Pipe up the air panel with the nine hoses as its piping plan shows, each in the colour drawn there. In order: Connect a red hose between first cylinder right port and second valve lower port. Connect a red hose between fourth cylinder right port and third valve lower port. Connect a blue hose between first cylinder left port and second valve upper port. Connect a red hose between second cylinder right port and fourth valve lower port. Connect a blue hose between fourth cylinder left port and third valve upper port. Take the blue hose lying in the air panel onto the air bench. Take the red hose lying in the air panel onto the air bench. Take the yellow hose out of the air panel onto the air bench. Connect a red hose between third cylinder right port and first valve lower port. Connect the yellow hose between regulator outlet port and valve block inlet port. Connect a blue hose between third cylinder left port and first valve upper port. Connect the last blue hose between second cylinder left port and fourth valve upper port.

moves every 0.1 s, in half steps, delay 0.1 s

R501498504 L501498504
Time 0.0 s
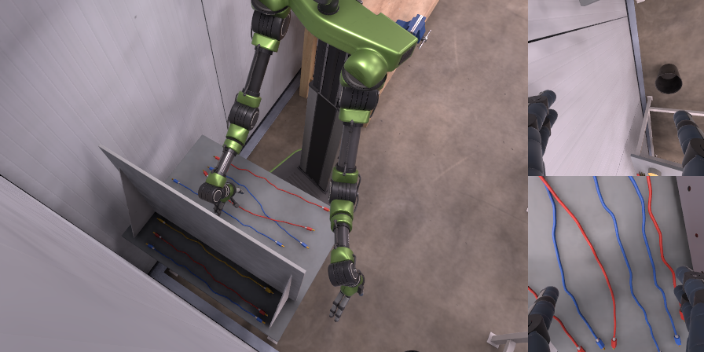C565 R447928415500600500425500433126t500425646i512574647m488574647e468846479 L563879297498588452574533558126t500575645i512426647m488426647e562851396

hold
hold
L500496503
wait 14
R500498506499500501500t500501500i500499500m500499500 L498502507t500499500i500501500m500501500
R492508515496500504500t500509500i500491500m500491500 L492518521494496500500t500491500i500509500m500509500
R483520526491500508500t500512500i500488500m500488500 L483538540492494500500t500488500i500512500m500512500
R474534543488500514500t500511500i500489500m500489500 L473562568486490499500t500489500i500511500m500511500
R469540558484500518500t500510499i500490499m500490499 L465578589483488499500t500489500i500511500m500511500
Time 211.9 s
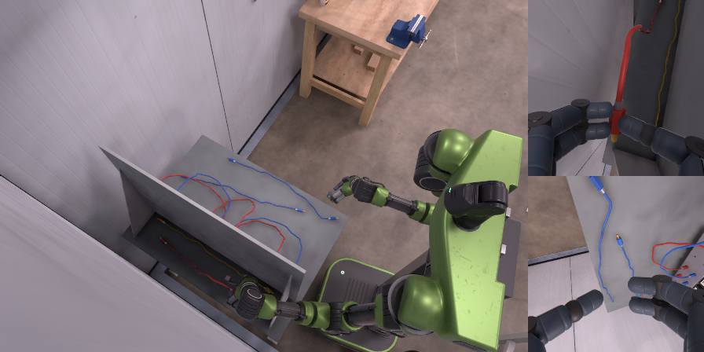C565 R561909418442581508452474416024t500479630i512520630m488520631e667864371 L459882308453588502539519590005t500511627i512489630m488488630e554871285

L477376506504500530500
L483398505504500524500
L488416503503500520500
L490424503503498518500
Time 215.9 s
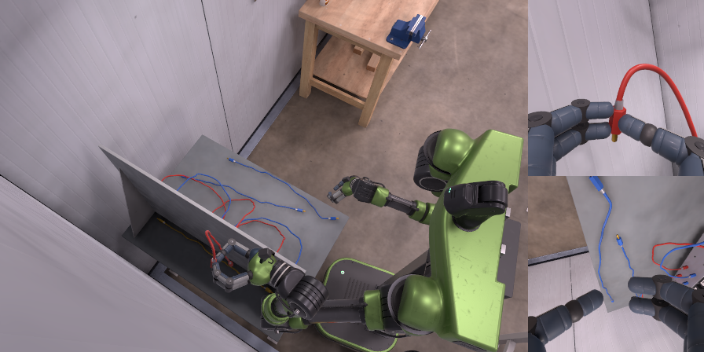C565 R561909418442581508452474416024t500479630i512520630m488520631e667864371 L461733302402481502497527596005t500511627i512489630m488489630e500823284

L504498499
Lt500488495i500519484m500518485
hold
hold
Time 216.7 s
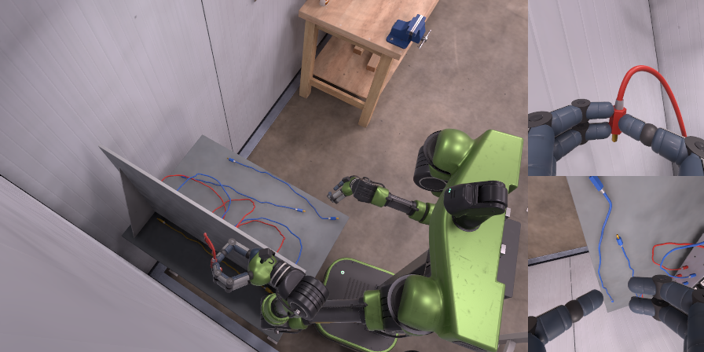C565 R561909418442581508452474416024t500479630i512520630m488520631e667864371 L461733301402481502497527596005t500511627i512489630m488489630e500823283

hold
hold
hold
hold
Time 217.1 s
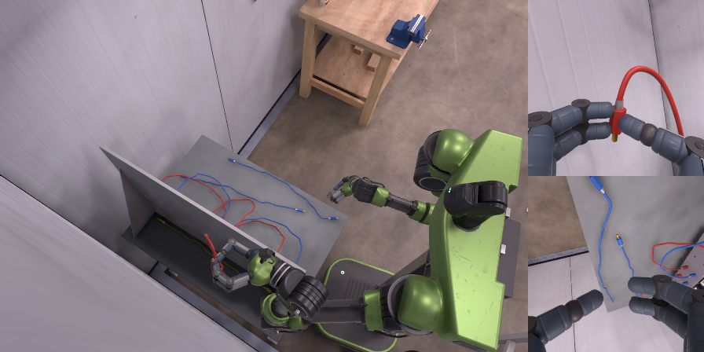C565 R561909418442581508452474416024t500479630i512520630m488520631e667864371 L461733301402481502497527596005t500511627i512489630m488489630e500823284

hold
hold
hold
hold
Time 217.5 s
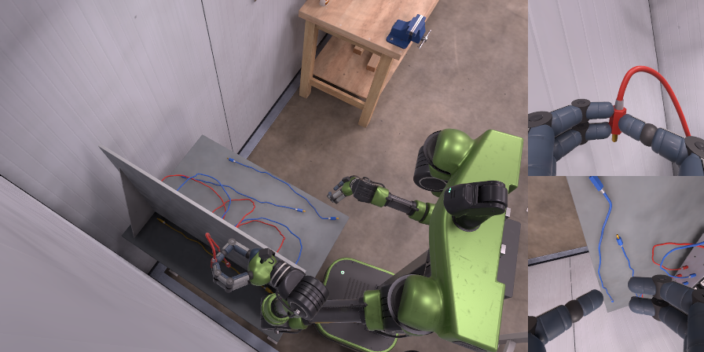C565 R561909418442581508452474416024t500479630i512520630m488520631e667864371 L461733301402481502497527596005t500511627i512489630m488489630e500823284

hold
hold
hold
hold
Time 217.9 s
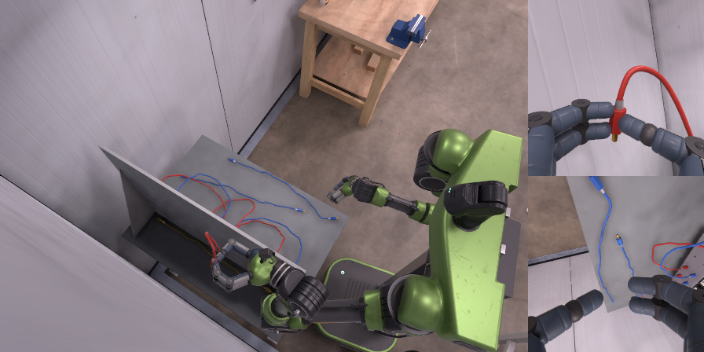C565 R561909418442581508452474416024t500479630i512520630m488520631e667864371 L461733301402481502497527596005t500511627i512489630m488489630e500823284

hold
hold
hold
B499498503
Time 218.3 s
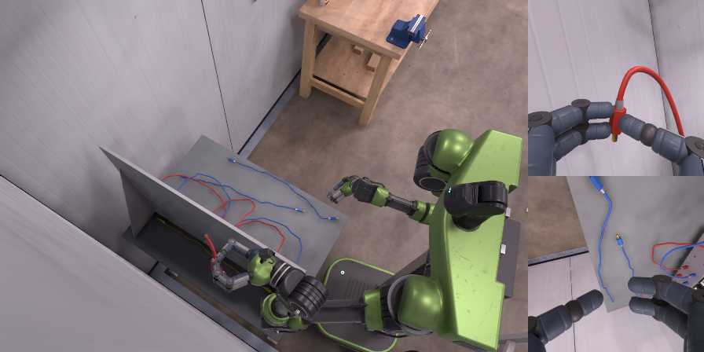C565 R561909418442581508452474416024t500479630i512520630m488520631e667864371 L461733301402481502497527596005t500511627i512489630m488489630e500823284

Lt500488496i500519483m500518484 B494492513
B486481528
B478471543
B473462555
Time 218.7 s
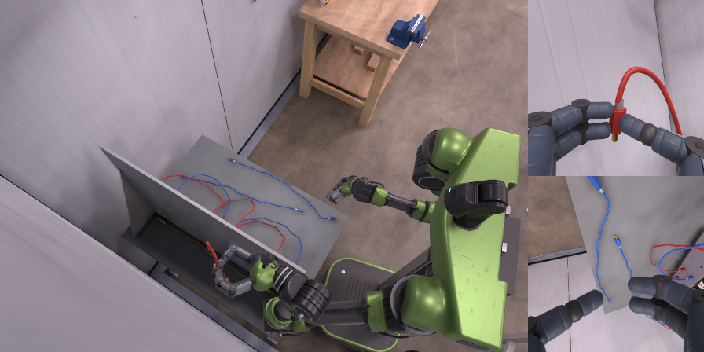C565 R560909417442581506456475414024t500479630i512520630m488520631e669864375 L464734296402481498493527596005t500511628i512489630m488489630e505823281

B469456564
B466451570
B466450572
B467452571
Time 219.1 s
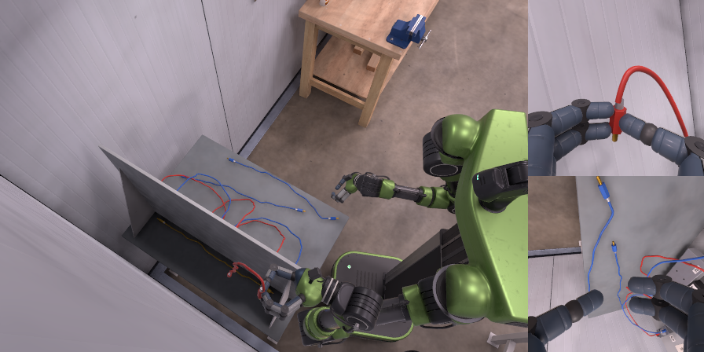C565 R564908418441581495472474407024t500479630i512520630m488520631e678864396 L494733283404480480475527593006t500512628i512489630m488489630e533823274

B470456565
B474463555
B480471543
B487481529
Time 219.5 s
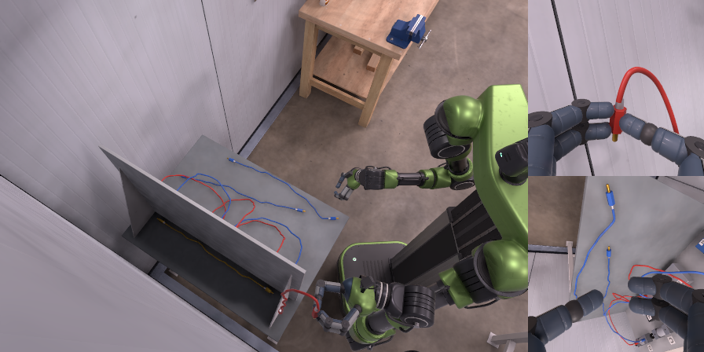C565 R566909420443581484491474404024t500479630i512520630m488520631e681864419 L522733273409480462458527587006t500512628i512489630m488489630e564823272

B494491513
B496493506
Lt500486494 B493485510
B489472519
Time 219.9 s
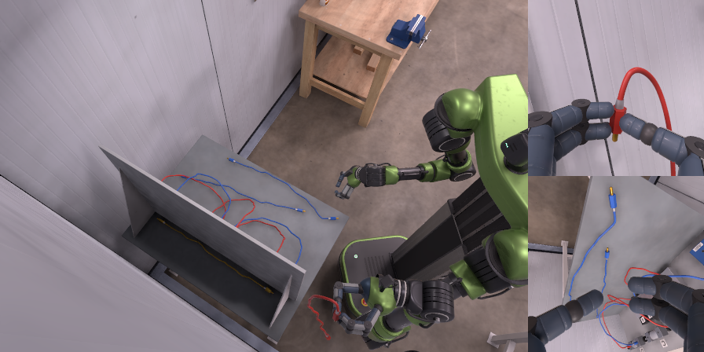C565 R566909420445581481496474403024t500479630i512520630m488520631e681864427 L531733272412480457453527584006t500512629i512489630m488489630e573823272

B485461527
B481451533
B477444538
B476440540
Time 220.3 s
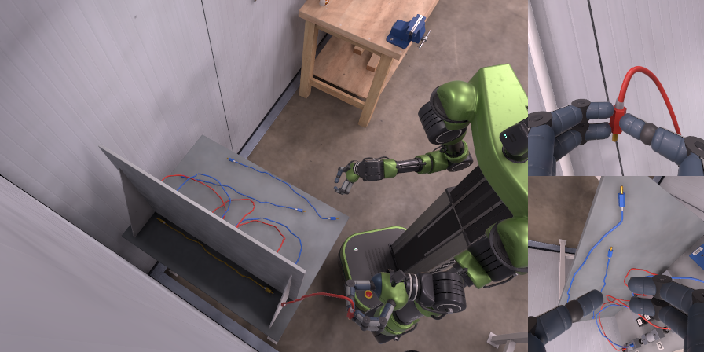C565 R566909428446581477503475403024t500479630i512520630m488520631e681864443 L542733276415481451447527580006t500512629i512489630m488489630e583822283

B477441541
B479444539
B481449535
B484457530
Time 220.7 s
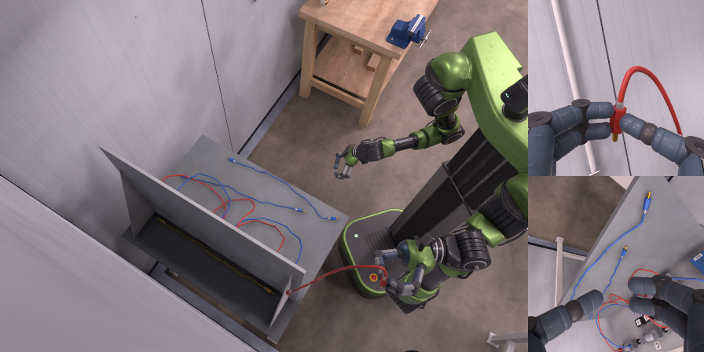C565 R566909444449581470515474405024t500479630i512520630m488520631e677864472 L560732292422480441438527573006t500512629i512489630m488489630e601823300

B487468523
B491479515
B496490506
B500493503
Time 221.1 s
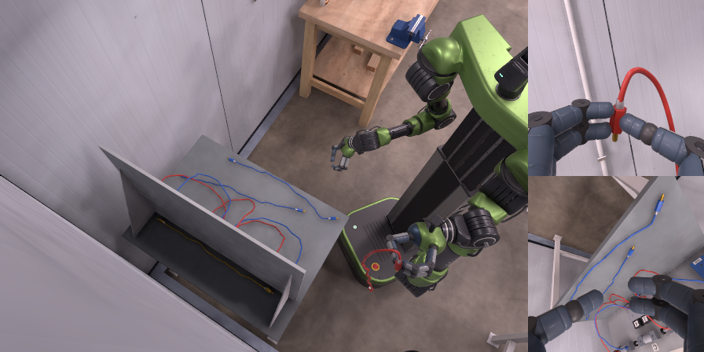C565 R564909452452581466522474406024t500479630i512520630m488520631e674864488 L569733300426480436433528569006t500512629i512489630m488489630e610823311

B502487504
B504476507
B505466510
B505457512
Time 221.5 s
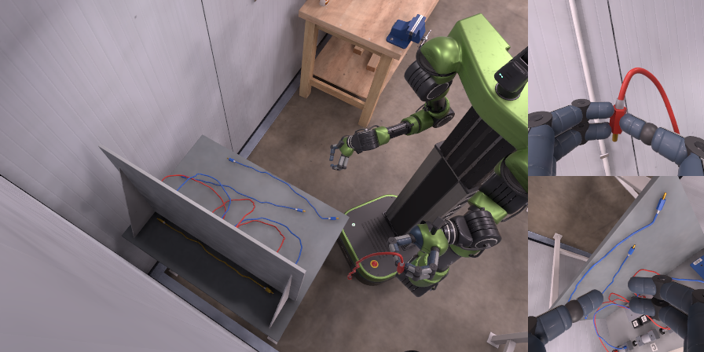C565 R561908454452581467523475406024t500479630i512520630m488520631e668864496 L569734300427481434431527568006t500512629i512489630m488489629e607823319

B506449514
B507443516
Lt500486492m500517485 B508439518
B508437519
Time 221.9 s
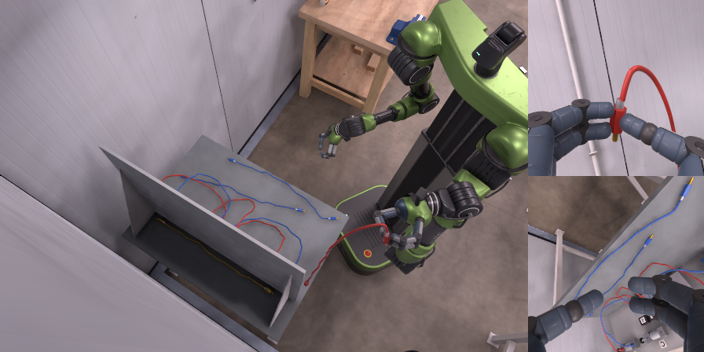C565 R549909470454581464527474407024t500479630i512520630m488520631e657864511 L563733318430480432429527565006t500512629i512489630m488489629e602823332

B509436519
B509437519
B508439518
B507443517
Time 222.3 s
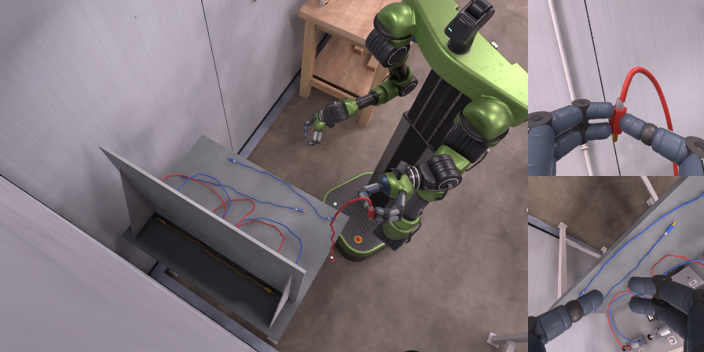C565 R533909485456581462532474409024t500479630i512520630m488520631e638864534 L555733334434481428425527561006t500512628i512489630m488489629e594823351

B507449515
B506457512
B504466510
B503475508
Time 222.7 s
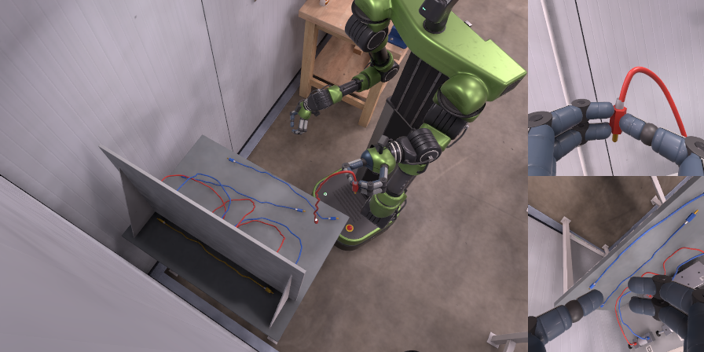C565 R519909500458581459536474410024t500479630i512520630m488520631e622864552 L548733350437480425423528557006t500512628i512489630m488489629e586823367

B502485505
hold
hold
B500500500
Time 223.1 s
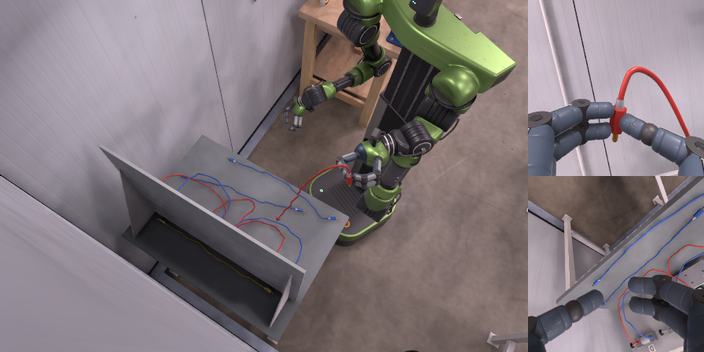C565 R514909503458581459538474411024t500479630i512520630m488520631e616864558 L545733354438481424422528556006t500512628i512489630m488489629e584823372

hold
hold
hold
hold
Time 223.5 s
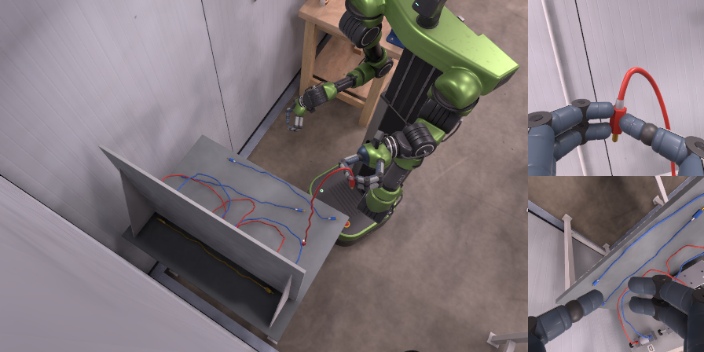C565 R515909502458581459538474411024t500479630i512520630m488520631e616864558 L546733353438481424422527556006t500512628i512489630m488489629e584823372

hold
hold
hold
hold
